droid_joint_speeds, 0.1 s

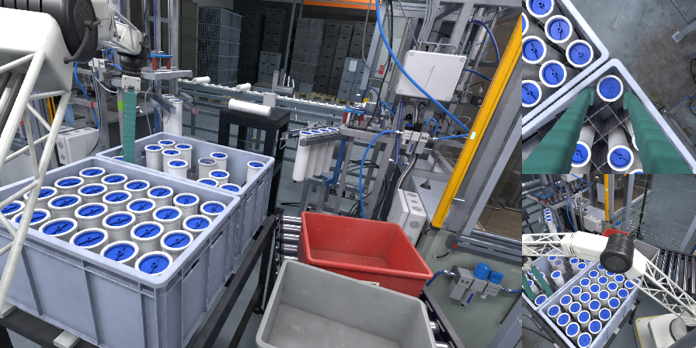R joints -72 43 56 6 82 71, 340 984 71, -10 0 -99, 0 100 0, 84. Torso joints 245. Camera 314 -148 513, 44 80 -41, 89 -44 11

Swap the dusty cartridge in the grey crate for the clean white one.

[0.00, 0.00, -0.14, 0.00, 0.14, 0.01, 0.56, 0.000]
